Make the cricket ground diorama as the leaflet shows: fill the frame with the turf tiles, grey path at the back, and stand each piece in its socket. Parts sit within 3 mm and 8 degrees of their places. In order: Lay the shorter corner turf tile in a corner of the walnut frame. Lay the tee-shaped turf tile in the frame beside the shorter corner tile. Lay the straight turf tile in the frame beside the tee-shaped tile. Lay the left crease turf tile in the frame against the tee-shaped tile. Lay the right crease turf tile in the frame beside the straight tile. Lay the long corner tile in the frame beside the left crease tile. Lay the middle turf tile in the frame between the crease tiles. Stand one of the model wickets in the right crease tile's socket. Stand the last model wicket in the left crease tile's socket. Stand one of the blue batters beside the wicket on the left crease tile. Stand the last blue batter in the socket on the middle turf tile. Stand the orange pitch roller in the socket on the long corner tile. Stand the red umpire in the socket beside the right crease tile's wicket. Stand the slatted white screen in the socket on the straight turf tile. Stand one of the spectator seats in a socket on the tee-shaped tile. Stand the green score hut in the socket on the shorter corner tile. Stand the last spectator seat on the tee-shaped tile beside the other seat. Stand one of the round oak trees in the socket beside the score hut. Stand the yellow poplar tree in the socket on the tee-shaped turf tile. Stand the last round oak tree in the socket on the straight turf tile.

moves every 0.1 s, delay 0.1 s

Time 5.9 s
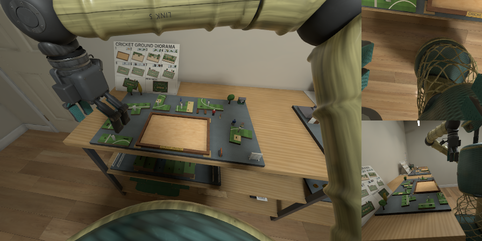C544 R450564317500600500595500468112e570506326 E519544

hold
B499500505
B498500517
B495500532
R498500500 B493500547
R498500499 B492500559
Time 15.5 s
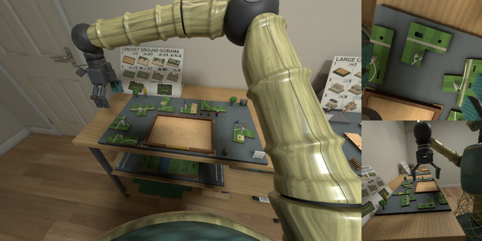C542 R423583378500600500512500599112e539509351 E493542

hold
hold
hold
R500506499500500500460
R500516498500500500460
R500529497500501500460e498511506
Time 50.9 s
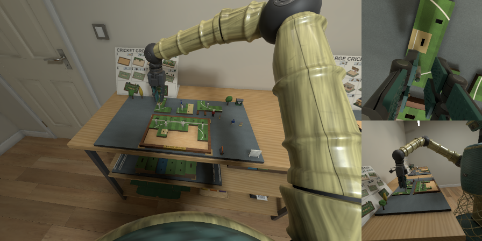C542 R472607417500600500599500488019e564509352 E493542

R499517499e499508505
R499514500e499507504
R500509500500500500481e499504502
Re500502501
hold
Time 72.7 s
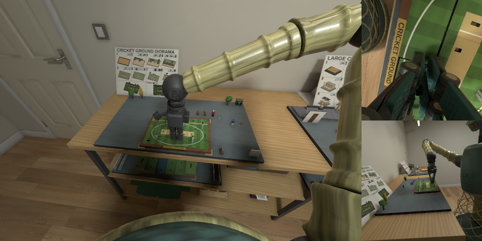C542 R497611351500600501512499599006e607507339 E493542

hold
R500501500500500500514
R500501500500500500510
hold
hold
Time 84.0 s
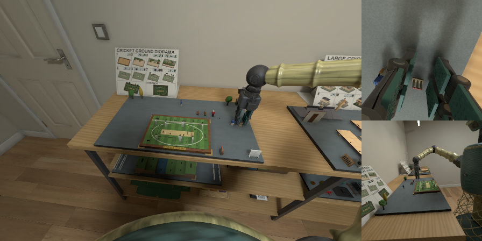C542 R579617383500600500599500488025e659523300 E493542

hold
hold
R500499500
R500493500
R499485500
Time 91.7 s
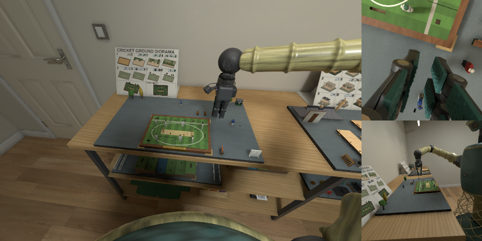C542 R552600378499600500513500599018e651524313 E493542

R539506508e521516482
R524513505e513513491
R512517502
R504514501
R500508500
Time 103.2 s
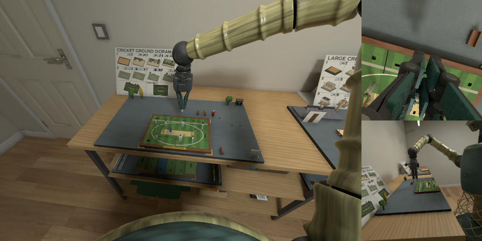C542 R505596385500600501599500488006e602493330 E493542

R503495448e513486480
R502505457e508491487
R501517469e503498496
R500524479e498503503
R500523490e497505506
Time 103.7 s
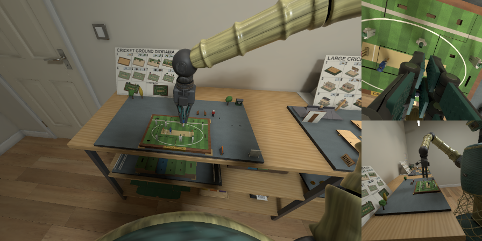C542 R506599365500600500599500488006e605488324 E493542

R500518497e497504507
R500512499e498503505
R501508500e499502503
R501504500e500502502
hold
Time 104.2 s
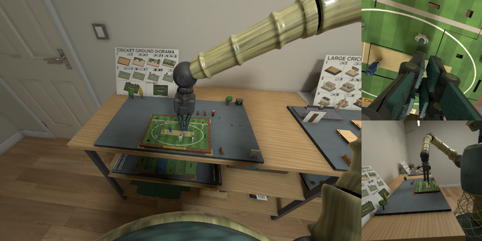C542 R506607364500600500599500488006e604490327 E493542

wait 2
R500501499
R501502498
R501503499
R500504500
R500505501
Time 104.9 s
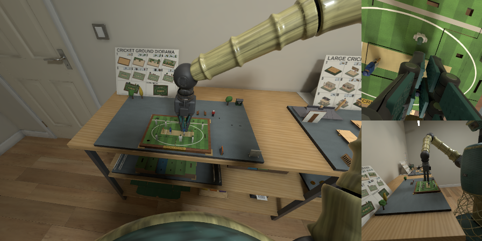C542 R507608363500600500599500488006e604491327 E493542

R500504500
R500503500
R500503500
R500504500
R500505499
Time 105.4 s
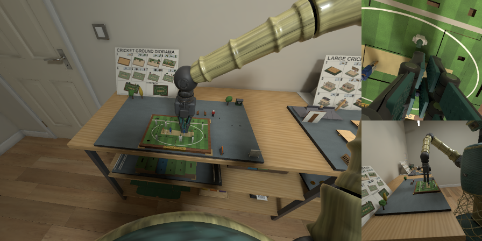C542 R507610364500600500599500487006e603491328 E493542

hold
R500503499
hold
hold
R500500500
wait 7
R500500500500500500515
R500500500500500500510
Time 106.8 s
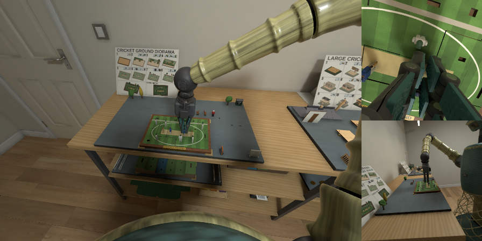C542 R507611364500600500599500487006e603491328 E493542

hold
hold
R499498500
R500495499
R501489499
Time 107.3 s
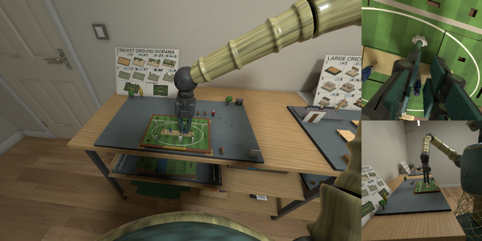C542 R507610364500600500599500487016e603491327 E493542

R503479498
R507473497500500500503e514494485
R516479491e522497483
R526490484e529500480
R538498478500500499496e539504475
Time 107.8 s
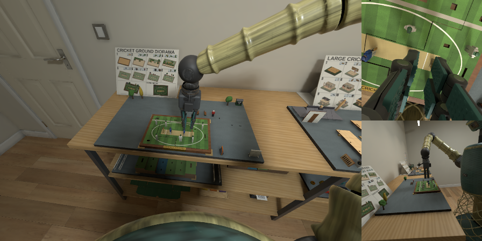C542 R514600360500600500599500488019e613489319 E493542

R547501474e548509469
R551503472e552513465
R549504472e551516464
R543506475e545518468
R535508479
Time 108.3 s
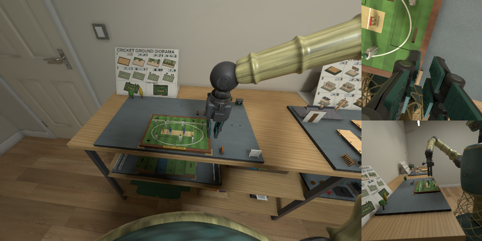C542 R539602346500600501599500488015e640496301 E493542

R523514487
R512518493
R504516497
R501509499
R500504500500500500500
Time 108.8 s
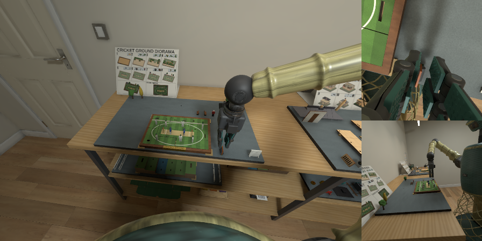C542 R546609341500600500599500488015e646500298 E493542

R500501500
hold
hold
R499503500
R500507501
R500507501e501504505
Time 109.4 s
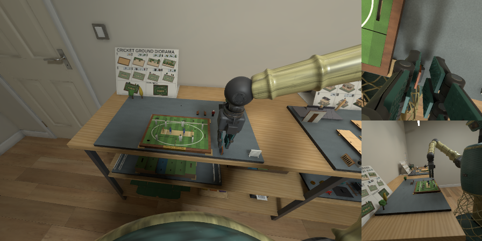C542 R546610342500600500599500488015e645501299 E493542

R499505501
R499506500
R499506500500500500485
R500504500
R500501500
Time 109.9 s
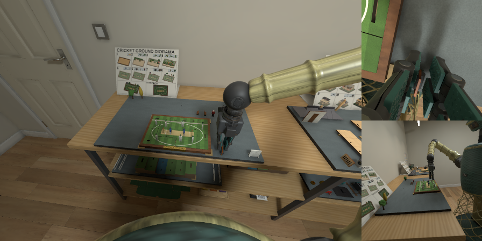C542 R546614342500600500599500488009e645502301 E493542

hold
R499499500
R500493500
R499485500500499500500
R494475500500497500500e500495492
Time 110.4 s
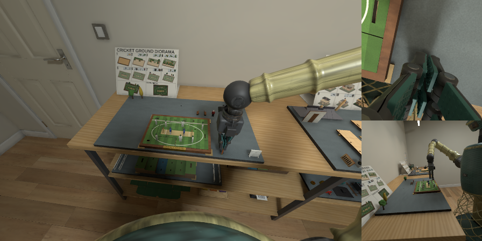C542 R546612342500600500599500488002e645502300 E493542

R486470501500493500500e494491497
R471474504500485500500e480486511
R456482506500477500500e465483526
R444489507499471500500e455485537
R438491506499467500500e450489541
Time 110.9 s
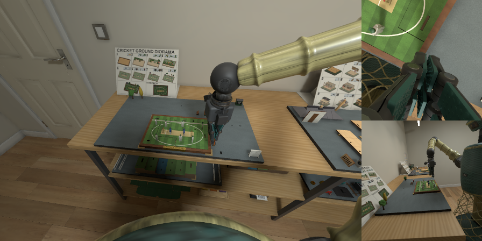C542 R528599344501600500598499521002e631493308 E493542

R435491505500466501500e448493541
R434490505500466501500e449496539
R433490506500465501500e448500538
R433492507500465501500e448504536
R434492507500465501500e448507534
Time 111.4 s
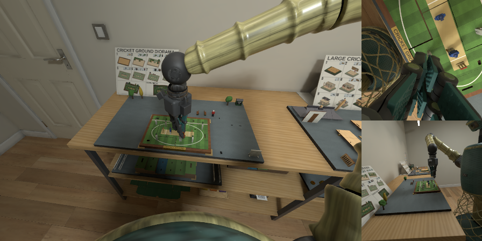C542 R493594348501600500566499575002e602491329 E493542

R436492507500466501500e449510531
R440497506500468501500e451512529
R447505505500472501500e455515526
R462518504500480501500e466517522
R477529503500487501500e476518519
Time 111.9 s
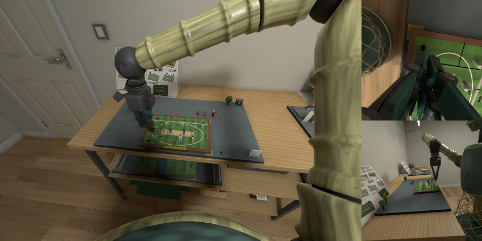C542 R464595351501600500519500598002e577497343 E493542

R490529502500493501500
R497524501
R500517500
R500512500
hold
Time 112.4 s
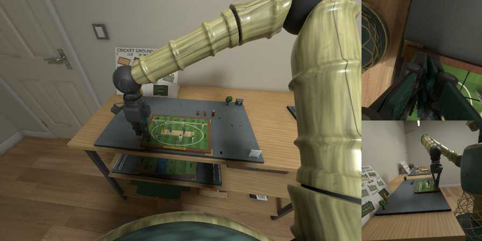C542 R461606351500600500513500599002e572502347 E493542

hold
R500500500
R500500500
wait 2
R499500500
R498502500
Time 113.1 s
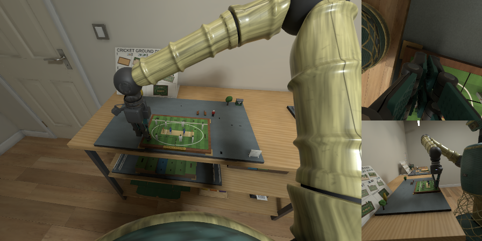C542 R461606351500600500513500599002e572502347 E493542

R498504500500499500500
R498505500
R498505499e499504503
R499504499
R499504500
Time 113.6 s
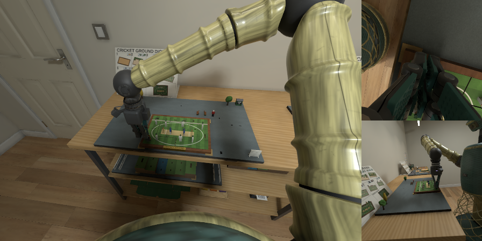C542 R460609351501600500512500599002e570504349 E493542

R500504500
R500504501
R500504501
R500504500
hold
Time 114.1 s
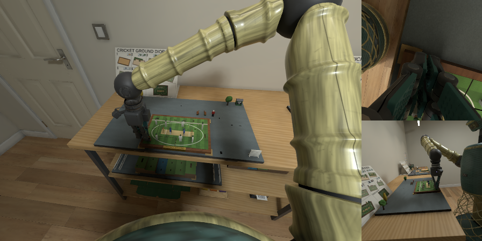C542 R460610352501600500512500599002e570504349 E493542

hold
R500500500
hold
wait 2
R499500500500500500514
R499500500500500500506
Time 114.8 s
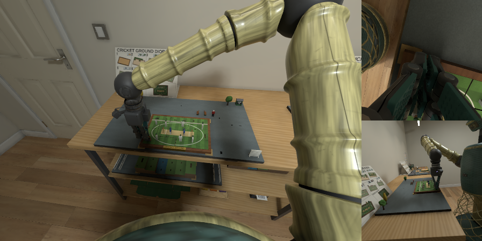C542 R460610351500600500512500599002e570504349 E493542

hold
R500500500
R500498500
R500494500
R502489502
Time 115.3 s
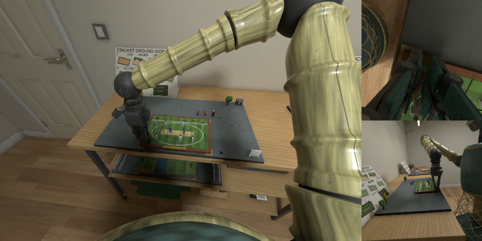C542 R460609352500600500512500599012e570503348 E493542

R508482505
R517481510500500500507e523497494
R530487517e535503495
R542495523e544507495
R550498528e549509493
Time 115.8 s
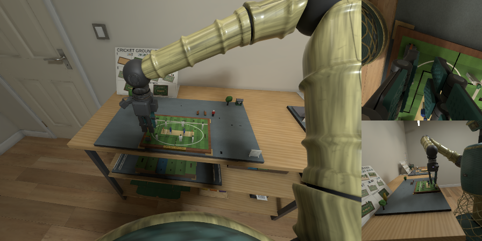C542 R473602359500600500512500599019e585503345 E493542

R554498530e551511490
R554497531e550512488
R554497531e548512486
R554497530e545513485
R554497530e542514485
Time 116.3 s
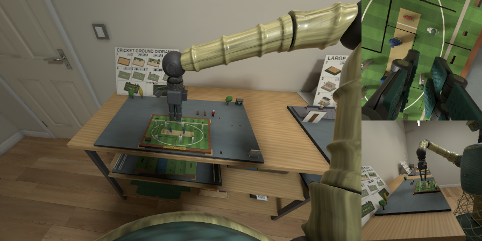C542 R502601375500600500512500599019e612510339 E493542

R554497530e540514484
R554497531e537514484
R553497531e533514484
R550498530e528513486
R542500527e522511489
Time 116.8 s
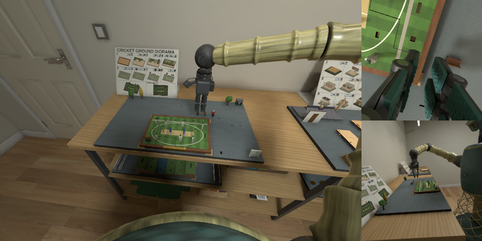C542 R531600392500600500512500599019e632519330 E493542

R533504521e515510493
R521512513
R511517506
R504514502
R500509500
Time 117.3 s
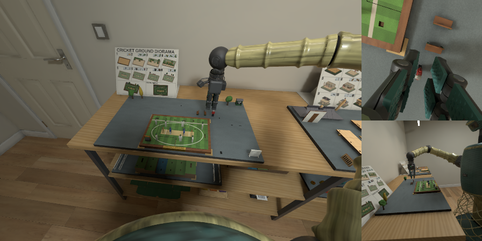C542 R542605398500600500512500599019e637523328 E493542

hold
R499501500
hold
hold
R500505500500501500500
R500511500
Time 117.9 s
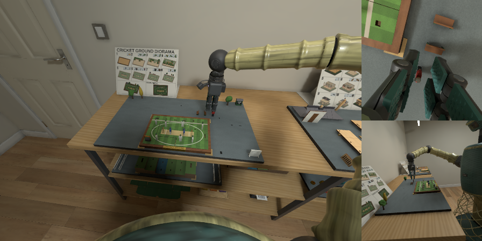C542 R542607398500600500512500599019e637524329 E493542

R500515500
R500514500e501508504
R500511500
R500508500500500500481
R500504499
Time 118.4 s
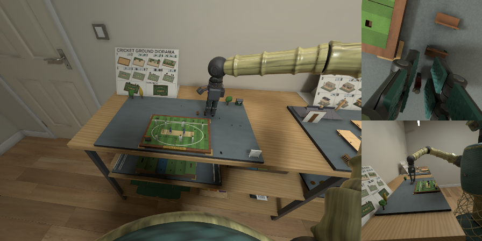C542 R542614398500600500513500599014e637527331 E493542

hold
hold
R500498500
R500493500
R499486499
R495476496
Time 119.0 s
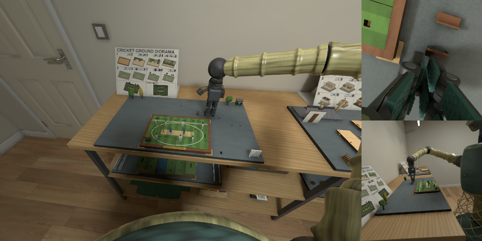C542 R542613398500600500513500599006e637526330 E493542

R490473491
R481477481e496489497
R471483471e492489500
R464485463e487484501
R461484457e484481501
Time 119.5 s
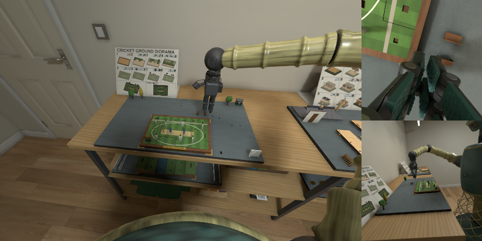C542 R532601388500600501513499599006e633518329 E493542

R463488458e484482502
R468494465e484486504
R477507475
R484518483
R491520492
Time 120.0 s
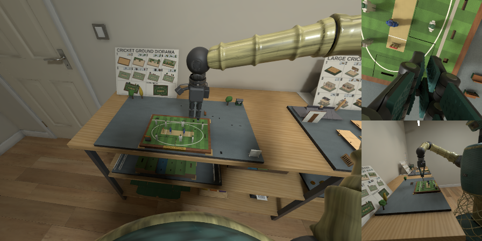C542 R516600370501600501513499599006e625512331 E493542

R497518498
R500513500
R500508500
R499504499
hold
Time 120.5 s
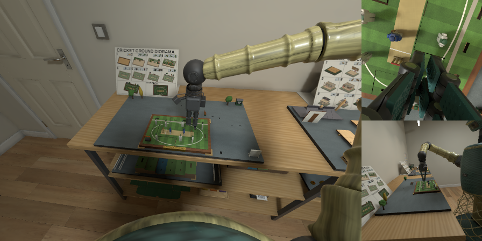C542 R515607369500600500513500599006e623513333 E493542

R500500500
hold
hold
hold
R500500500
R502501501e503504501
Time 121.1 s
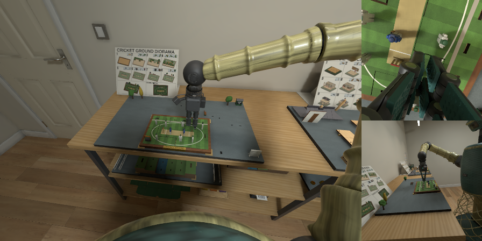C542 R515607369500600500513500599006e624513333 E493542

R502502501
R500503501
R498504500
R499504500
R500503501
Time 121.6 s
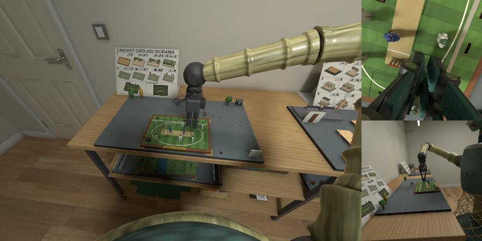C542 R515609369501600500512500599006e624515334 E493542

R501503500
R500503500
R500504500
R500503500
hold
